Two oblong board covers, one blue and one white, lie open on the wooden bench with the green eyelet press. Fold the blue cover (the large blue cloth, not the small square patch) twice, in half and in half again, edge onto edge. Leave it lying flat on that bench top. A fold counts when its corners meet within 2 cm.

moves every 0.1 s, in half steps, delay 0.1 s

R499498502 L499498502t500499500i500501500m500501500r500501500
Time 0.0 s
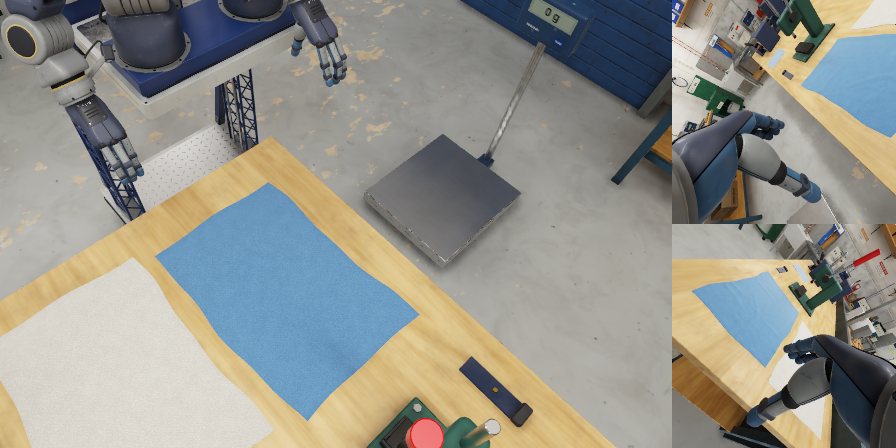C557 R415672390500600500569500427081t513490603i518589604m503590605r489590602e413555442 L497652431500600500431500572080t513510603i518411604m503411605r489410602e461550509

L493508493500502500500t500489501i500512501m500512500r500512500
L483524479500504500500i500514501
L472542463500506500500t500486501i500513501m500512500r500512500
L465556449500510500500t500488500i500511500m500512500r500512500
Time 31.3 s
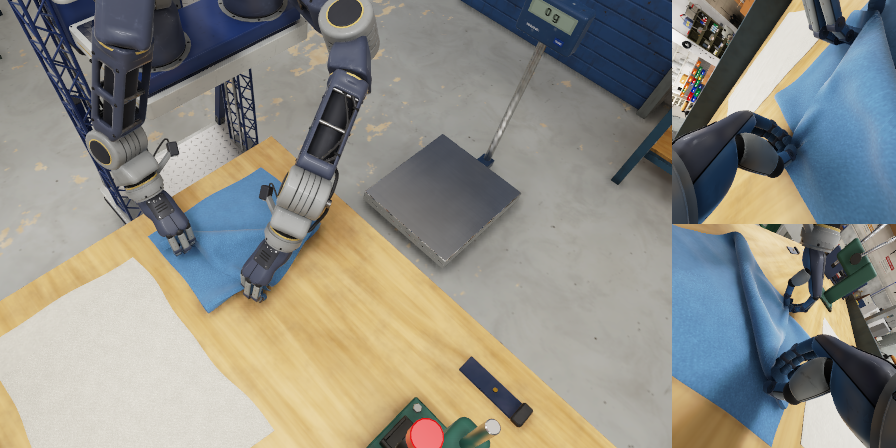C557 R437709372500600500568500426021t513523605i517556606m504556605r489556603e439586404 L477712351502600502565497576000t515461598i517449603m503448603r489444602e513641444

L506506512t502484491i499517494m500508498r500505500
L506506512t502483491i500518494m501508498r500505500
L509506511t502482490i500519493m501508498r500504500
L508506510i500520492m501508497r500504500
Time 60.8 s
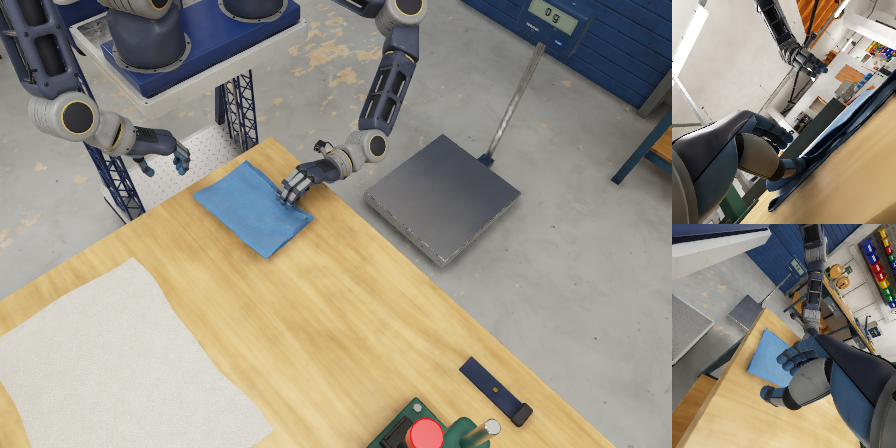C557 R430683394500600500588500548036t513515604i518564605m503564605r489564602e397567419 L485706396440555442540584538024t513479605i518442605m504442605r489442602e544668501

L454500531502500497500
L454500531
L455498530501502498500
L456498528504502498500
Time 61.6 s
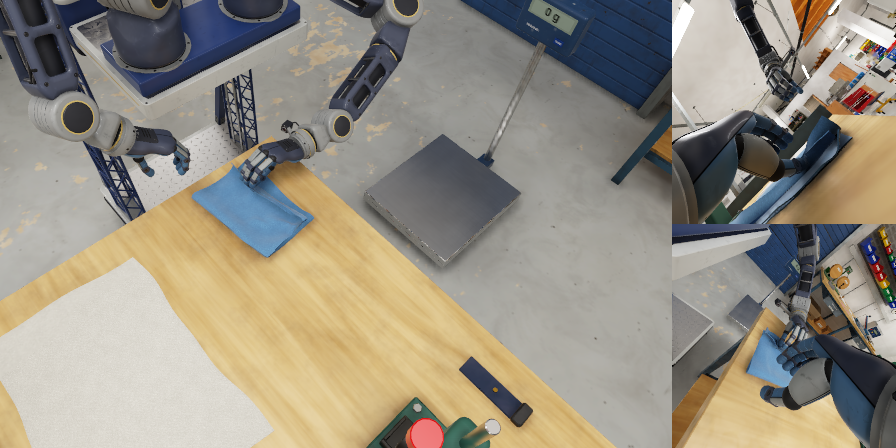C557 R430683394500600500588500548036t513515604i518564605m503564605r489564602e397567419 L466706407441558444542581541024t513479605i518442605m504442605r489442602e543674510

hold
hold
L495498504510500490500
L492498504519500479500
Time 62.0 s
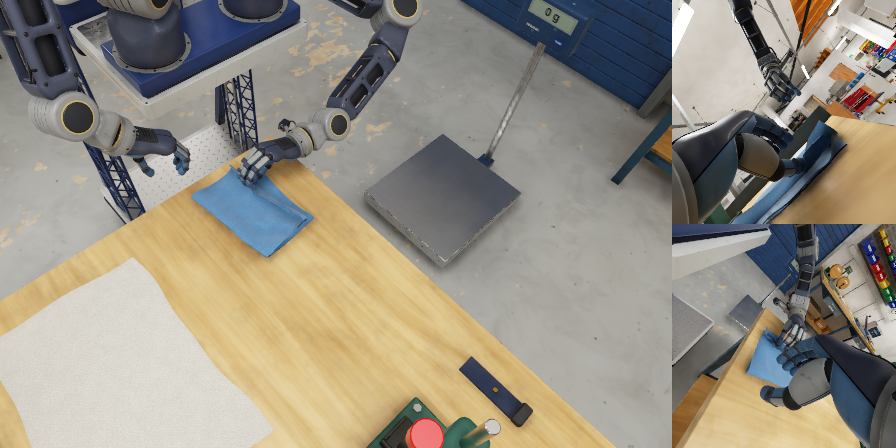C557 R430683394500600500588500548036t513515604i518564605m503564605r489564602e397567419 L466707408442560445543580541024t513479605i518442605m504442605r489442602e543675510

L492498504523500474500
L491498503522500476500
L489498505522500476500
L489498505522500476500
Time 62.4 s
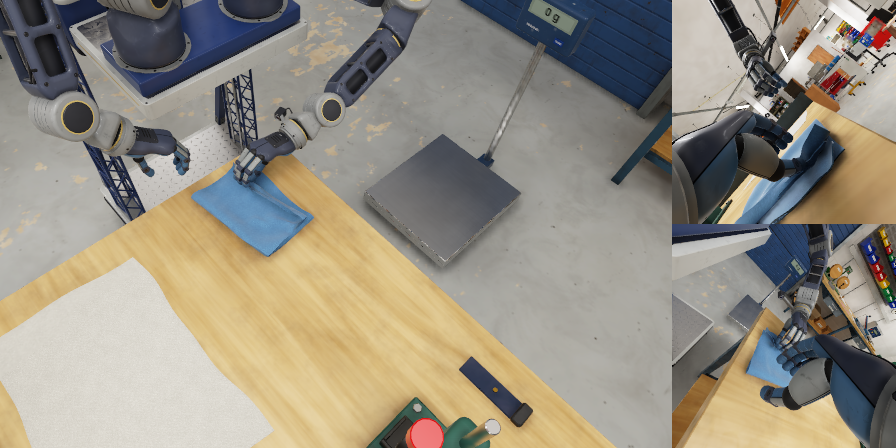C557 R430683394500600500588500548036t513515604i518564605m503564605r489564602e397567419 L464707409454577456556563553024t513479605i518442605m504442605r489442602e546661504

L489500505522500476500
L491500503522500476500
L489500502522500476500
L489502502523500477500
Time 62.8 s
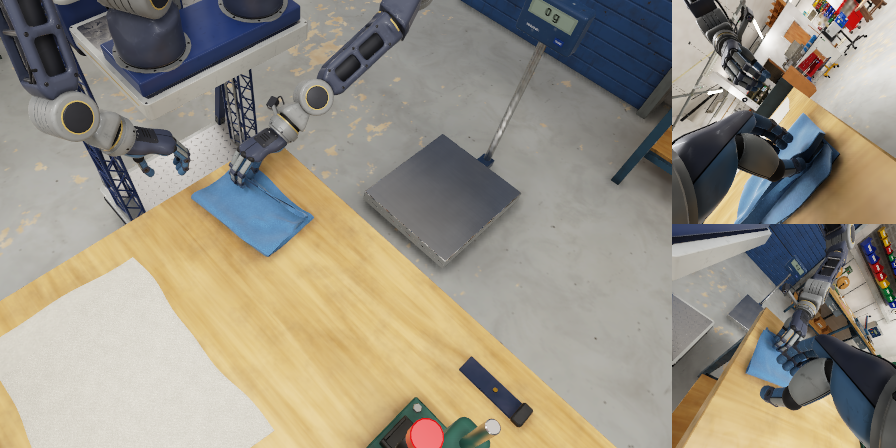C557 R430683394500600500588500548036t513515604i518564605m503564605r489564602e397567419 L463708410470591471566542562024t513479605i518442605m504442605r489442602e546643492

L488502504523500477500e463408430
L488502504522500476500e455410432
L491502503522500476500e442406430
L493502500520500478500e434408434
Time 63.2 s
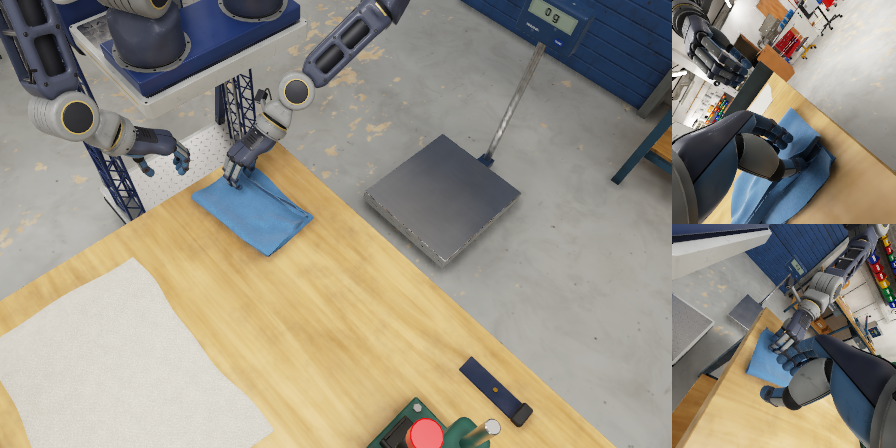C557 R430683394500600500588500548036t513515604i518564605m503564605r489564602e397567419 L461709411486598487571519568024t513479605i518442605m504442605r489442602e539623478

L497500498513500485500e454444458
hold
hold
hold
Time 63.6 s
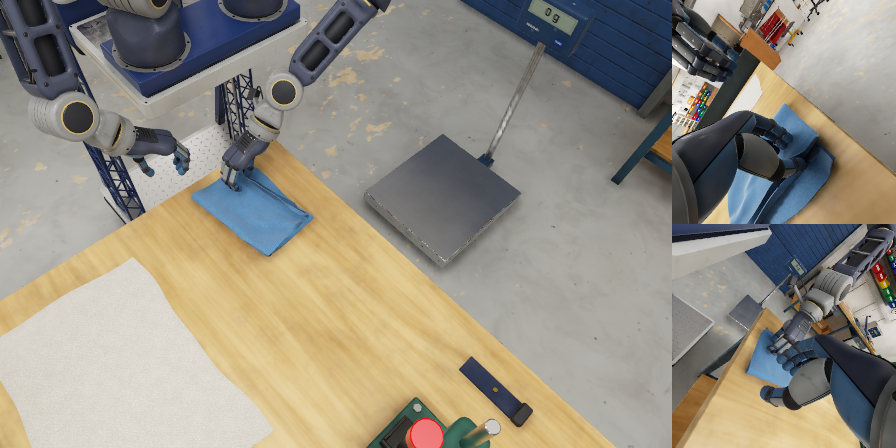C557 R430683394500600500588500548036t513515604i518564605m503564605r489564602e397567419 L461709410495600495572507569024t513479605i518442605m504442605r489442602e530611469

L499498502
hold
L504498505
L512498511
L521498508
L531498495
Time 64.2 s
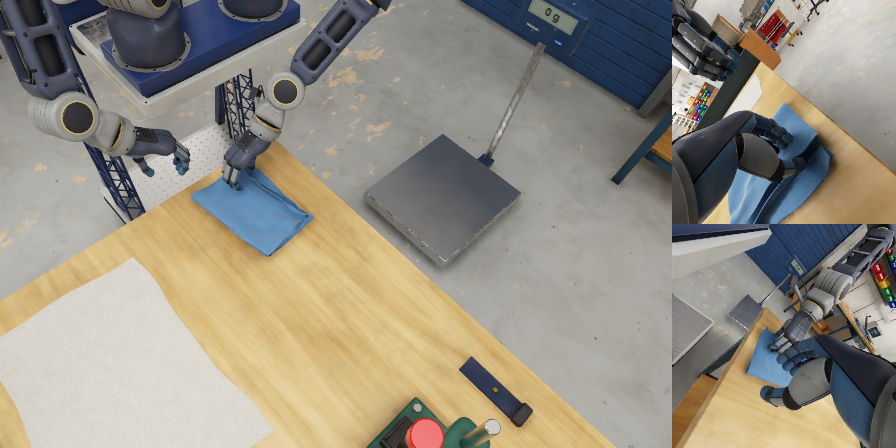C557 R430683394500600500588500548036t513515604i518564605m503564605r489564602e397567419 L462709411495600495572507569024t513479605i518442605m504442605r489442602e530611470

L534498480
L530500475
L520500478
L508500489
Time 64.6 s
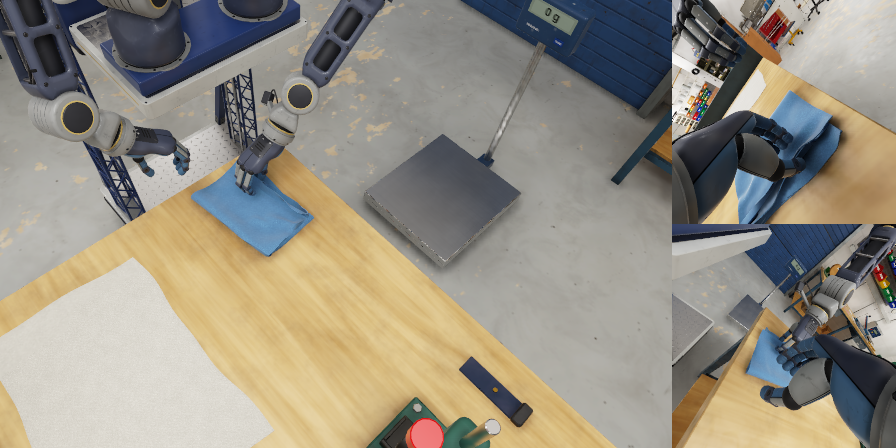C557 R430683394500600500588500548036t513515604i518564605m503564605r489564602e397567419 L469709408495600495572507569024t513479605i518442605m504442605r489442602e528606469

hold
hold
L499498502
L500498503t500494500i500505500m500505500r500505500
hold
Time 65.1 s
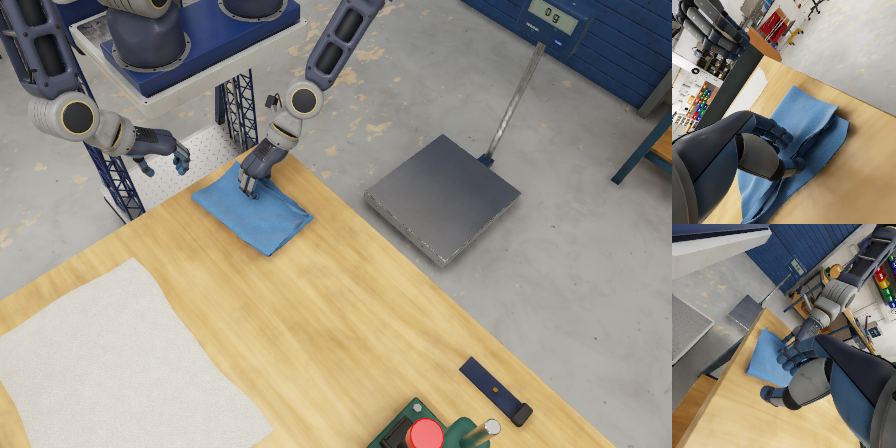C557 R430683394500600500588500548036t513515604i518564605m503564605r489564602e397567419 L470710406495600495572507569024t513479605i518442605m504442605r489442602e527605468

L500496503i500506500m500505500r500505500
Lt500494500i500506500m500505500r500505500
L500498503t500495500i500506500m500505500r500505500
Lt500495500i500506500m500505500r500505500
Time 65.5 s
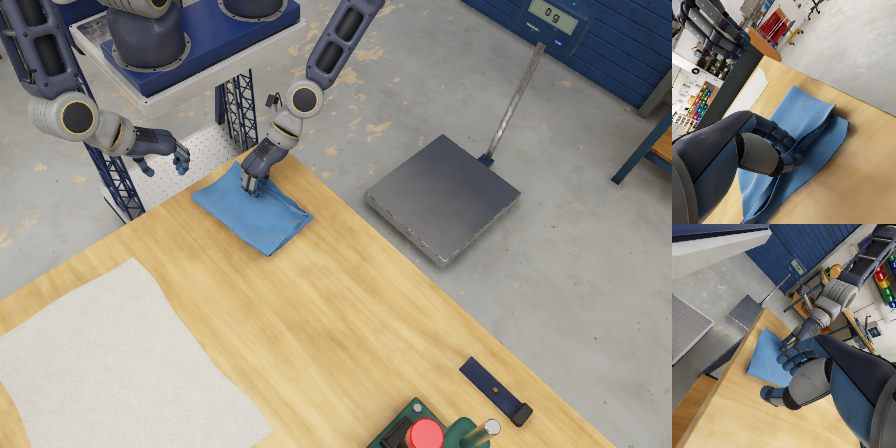C557 R430683394500600500588500548036t513515604i518564605m503564605r489564602e397567419 L471709406495600495572507569010t513472605i518449606m504448605r489448602e527605468

Lt500494500i500506500m500505500r500505500
Lt500495500i500506500m499505500r500505500
L500496503t500494500i500506499m499505500r500506500
L505494506t500493499i500507498m500506499r500506500
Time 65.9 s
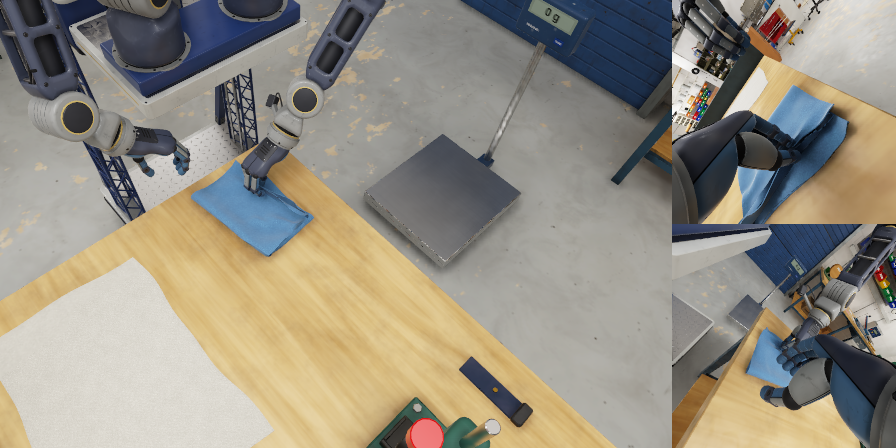C557 R430683394500600500588500548036t513515604i518564605m503564605r489564602e397567419 L471709406495600495572507569000t513467605i518454606m503454606r489454602e527605469

L511494508t500492499i500507498m500506500r500506500
L513498509t500496498i500503499m500506499r500505500
L510500510t500491497i499505498m500502498
Lt501482494i498510496m501505497
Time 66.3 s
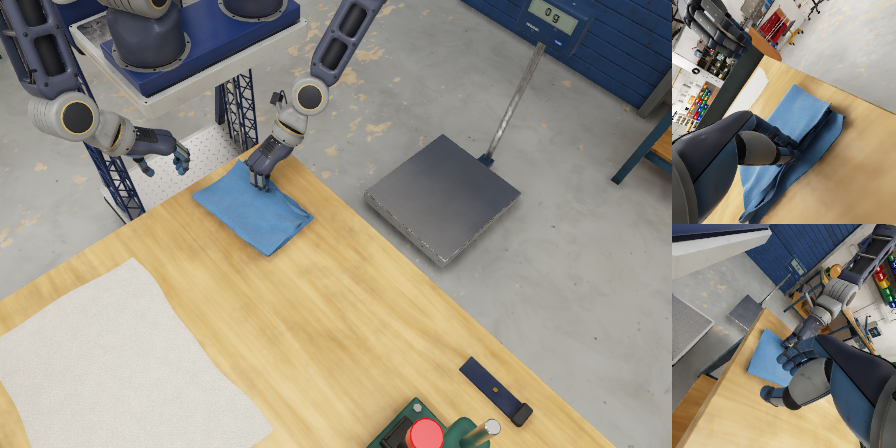C557 R430683394500600500588500548036t513515604i518564605m503564605r489564602e397567419 L473709408495600495572507569000t513468606i518457606m503458606r489461603e527604470

Lt502476492i498512495m501506497
L499498502
hold
hold
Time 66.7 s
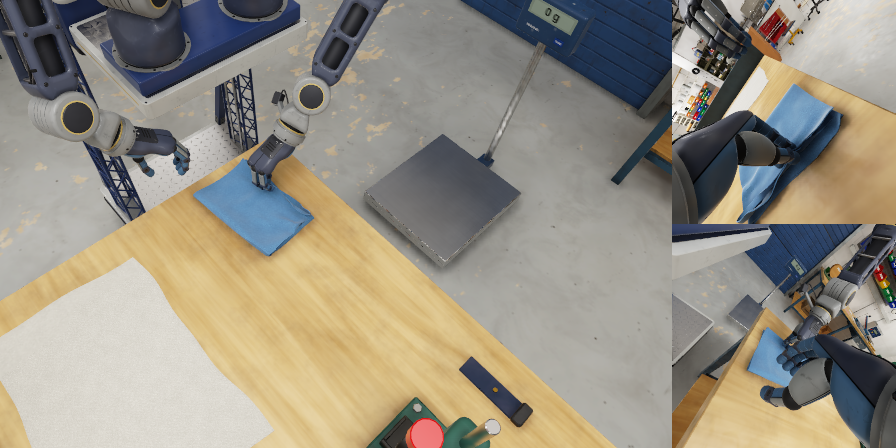C557 R430683394500600500588500548036t513515604i518564605m503564605r489564602e397567419 L473709408495600495572507569000t510468606i514457605m503459606r489462603e528604471

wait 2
L500500503505500496500t504479493i502511496m501505497r500499500
L502500504509500491500t503491497i503502499m500496499r499490501
L505496506511502488500t502509499i503487501m500484500r499484501
L512494511511500488500t502517499i502480500m501481501r500477500
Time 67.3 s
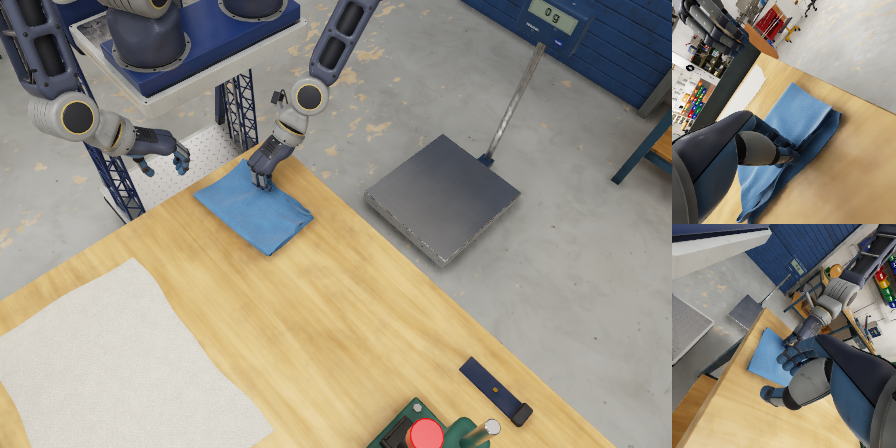C557 R430683394500600500588500548036t513515604i518564605m503564605r489564602e397567419 L474709408498600498572502569000t511467606i515457606m503457606r489460603e524600468

L519494518510500490500t501520498i501479499m501485500
L523500523507500493500t500514499i501486499m501490499r501490499
L516508519503500495500t500506499i501495499r501495499
L509514511t500501500
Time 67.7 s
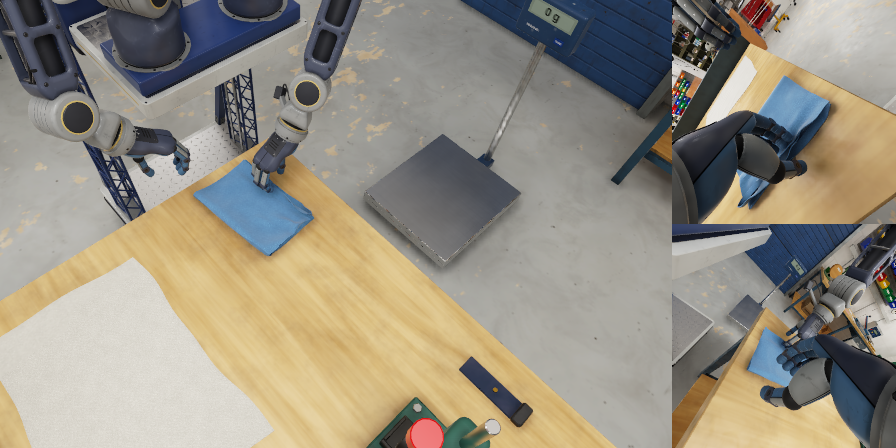C557 R430683394500600500588500548036t513515604i518564605m503564605r489564602e397567419 L478709412505600506572492569033t513484605i517437605m504439606r489438603e515592465

L503510507i500501500
L499502504
L498488503
L495474504m499499501
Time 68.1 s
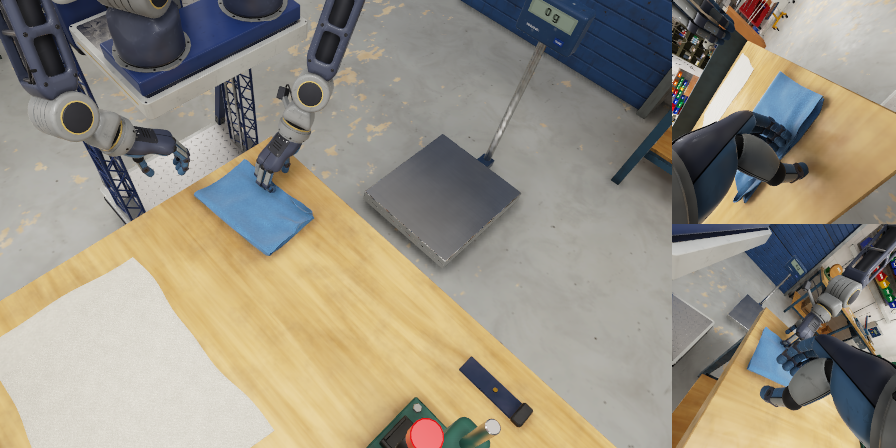C557 R430683393500600500588500548036t513515604i518564605m503564605r489564602e397567419 L479710413506600506572492569037t513485604i518436605m504437605r490436602e517593465

R499498502 L483466503
L477466501e467468502
L483478500m500501500e476480500
L493492503e491492499
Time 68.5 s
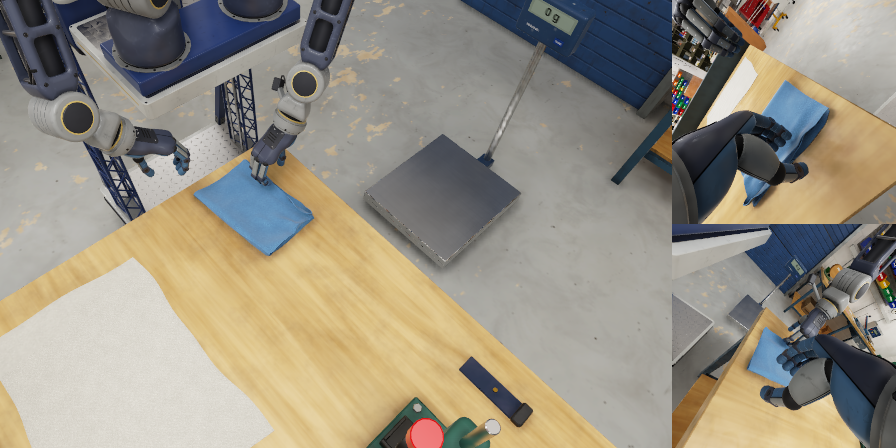C557 R430683393500600500588500548036t513515604i518564605m503564605r489564602e397567419 L476704413506600506572491569037t513485605i518436605m503436606r490436602e511587466

hold
hold
L510494478
L520488453
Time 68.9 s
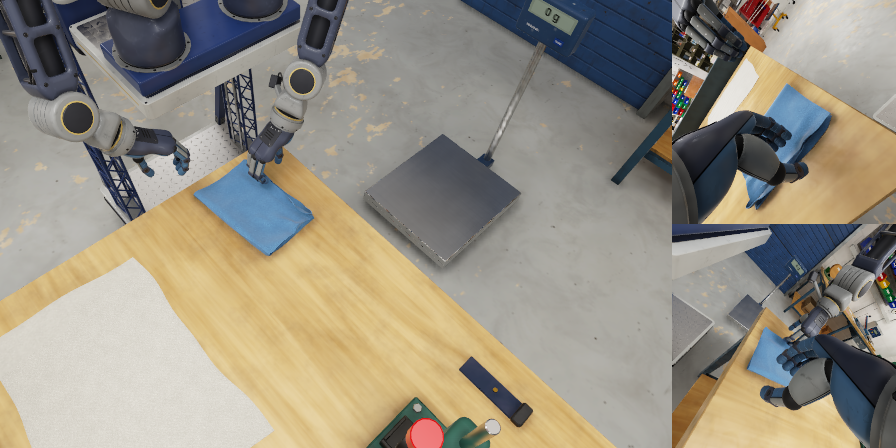C557 R430683393500600500588500548036t513515604i518564605m503564605r489564602e397567419 L476703413506600506572491569036t513485605i518436605m503436606r490436602e510586466

L530488436
L539492430
L546498430
L550508439
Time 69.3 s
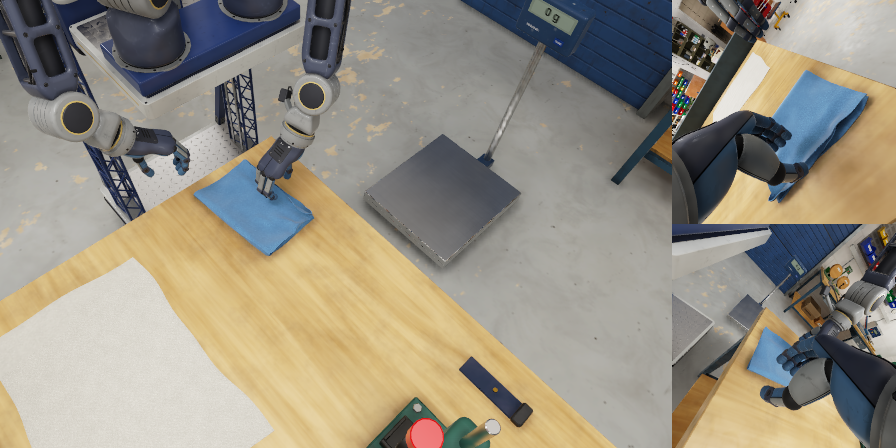C557 R430683393500600500588500548036t513515604i518564605m503564605r489564602e397567419 L482702400506600506572491569036t513485605i518436605m503436606r490436602e502586459

L539524461
L529534483
L525524506
L527508521
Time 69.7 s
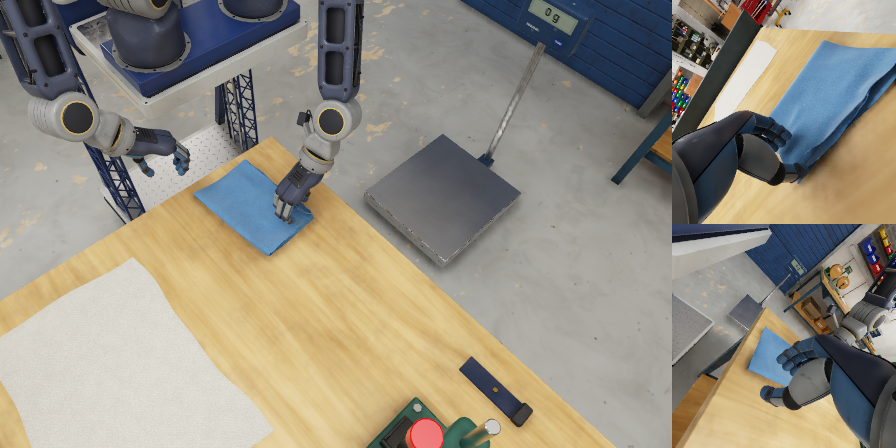C557 R430683393500600500588500548036t513515604i518564605m503564605r489564602e397567419 L491706391506600507572491569036t513485605i518436605m503436606r490436602e503593453

L525502527
L523504526e515500513
L516512519e514508505
L509518511e513514499
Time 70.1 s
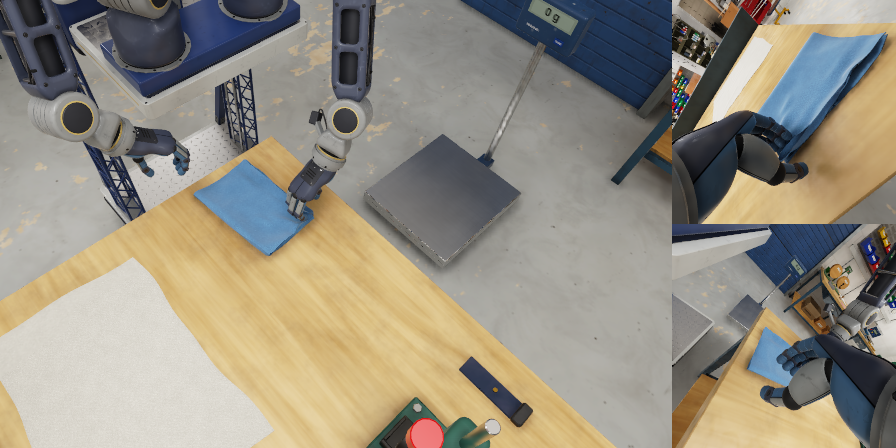C557 R430683393500600500588500548036t513515604i518564605m503564605r489564602e397567419 L497708396506600506572491569036t513485605i518436605m503436606r490436602e507594456

L503512507e507510497
hold
hold
Lm500499500
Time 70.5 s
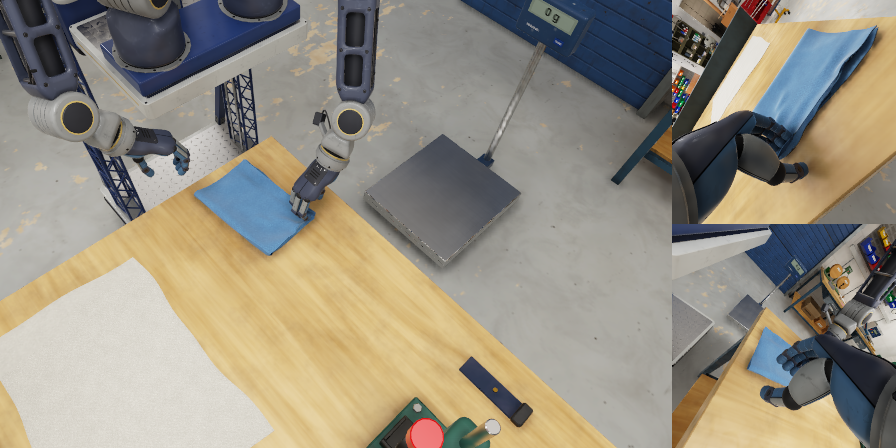C557 R430683393500600500588500548036t513515604i518564605m503564605r489564602e397567419 L498710397506600506572492569036t513485605i518436605m503437605r490436602e509595456

hold
L502502504m501499500
L500488503
L500476503
L499480502
Lm499501500
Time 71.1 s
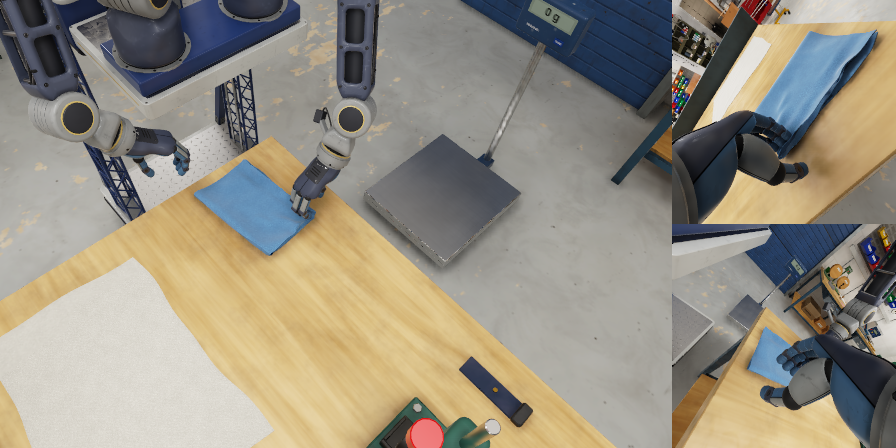C557 R430683393500600500588500548036t513515604i518564605m503564605r489564602e397567419 L498708397506600506572491569036t513485605i518436605m504436605r490436602e508594457

hold
L499496502
L499494504
L500478507
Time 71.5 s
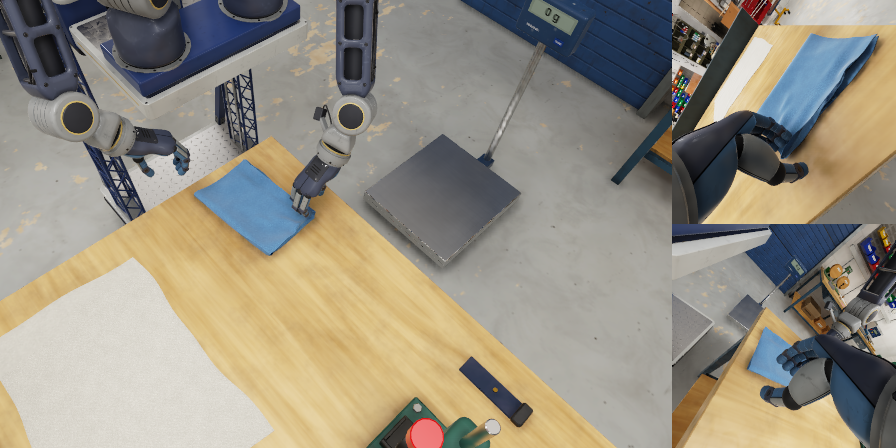C557 R430683393500600500588500548036t513515604i518564605m503564605r489564602e397567419 L498707397506600506572491569036t513485605i518436605m503437605r490436602e507593457

L502458511
L502440526499494502500
L497430542495490504500
L494434557494484505500
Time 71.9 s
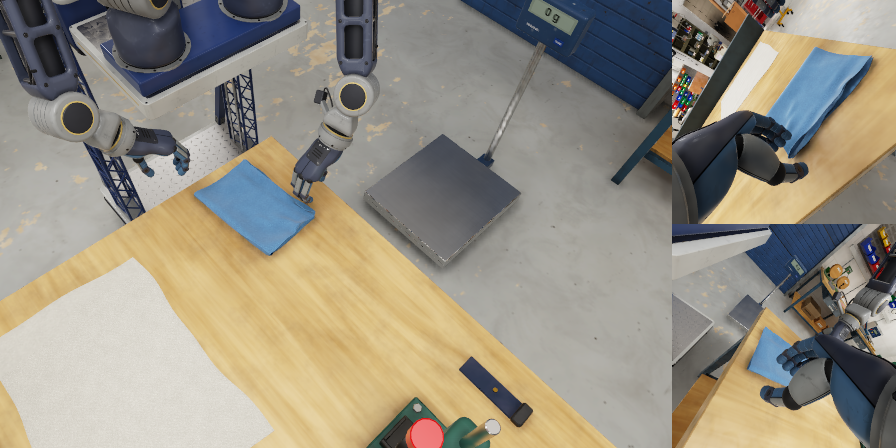C557 R430683393500600500588500548036t513515604i518564605m503564605r489564602e397567419 L498697401505600505570492571036t513485605i518436605m503437605r490436602e505586462

L491442565493482507500
L490454559494484505500e500456566
L493466549497486505500e494466550
L496482527498492503500
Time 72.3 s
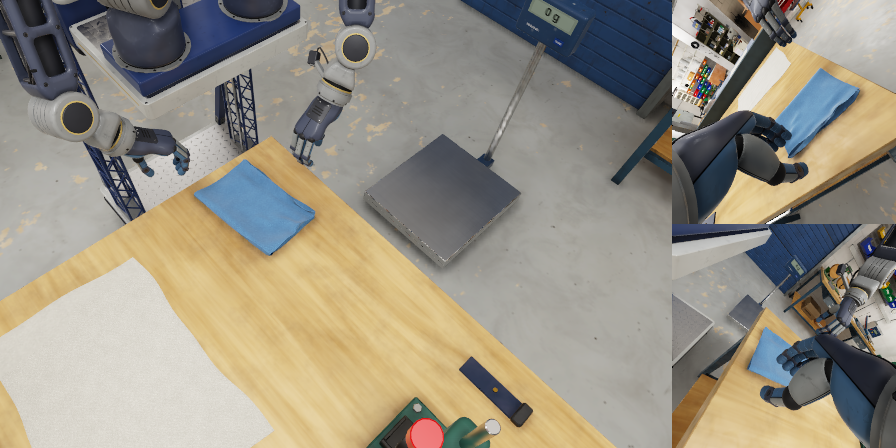C557 R430683393500600500588500548036t513515604i518564605m503564605r489564602e397567419 L497686413501600501561499579036t513485605i518436605m503437605r490436602e506574478

L499494509
hold
hold
L499498502
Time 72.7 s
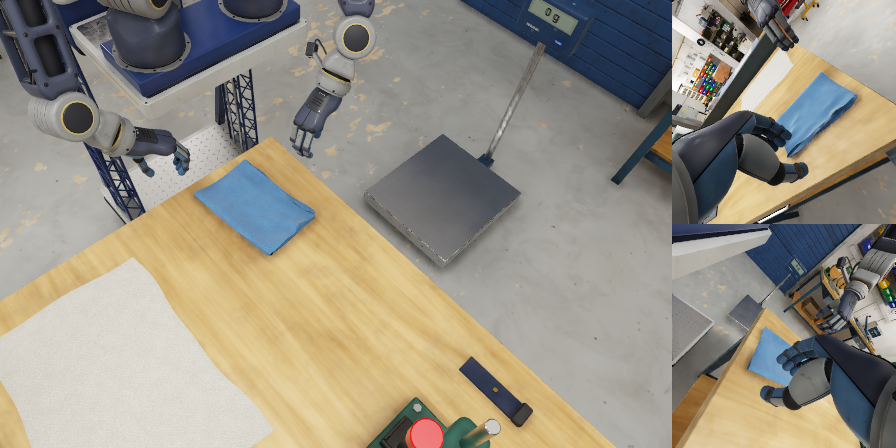C557 R430683393500600500588500548036t513515604i518564605m503564605r489564602e397567419 L496684415500600500559500581036t513485605i518436605m503437605r490436602e506572481

hold
hold
hold
hold
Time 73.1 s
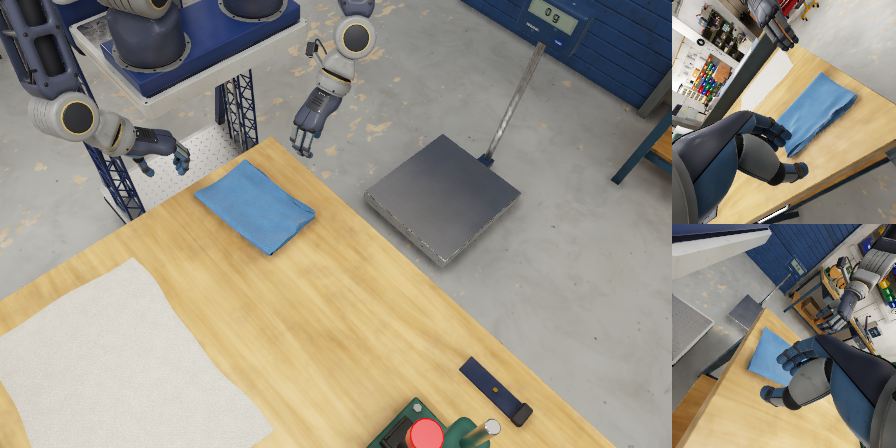C557 R430683393500600500588500548036t513515604i518564605m503564605r489564602e397567419 L496684415500600500559500581036t513485605i518436605m503437605r490436602e506572481

hold
hold
hold
hold
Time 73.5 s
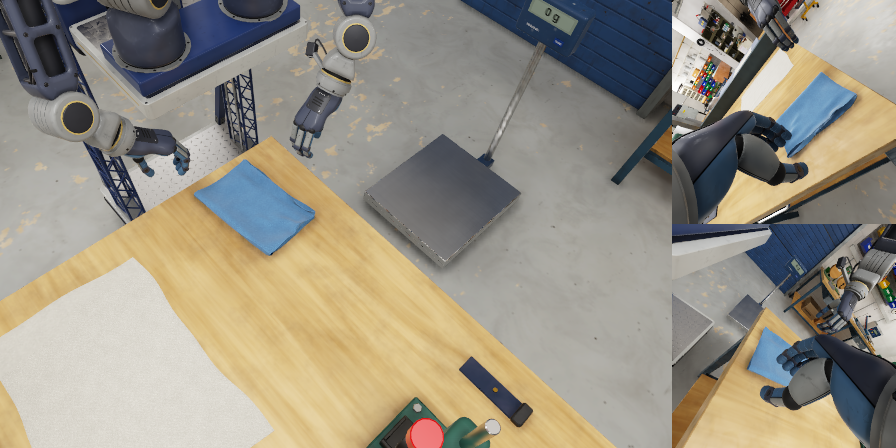C557 R430683393500600500588500548036t513515604i518564605m503564605r489564602e397567419 L496684415500600500559500581036t513485605i518436605m503437605r490436602e506572481

done
